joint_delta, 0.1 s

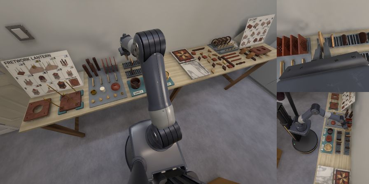R joints -10 47 62 -8 34 -2, 740 102 982, 60 3 -80, 24 -96 14, 8. Torso joints 474. Base. Head -12 57. Camera 10 140 1486, 53 -11 -84, -20 -98 0

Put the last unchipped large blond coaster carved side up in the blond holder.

R513459583465430442492 B500500500
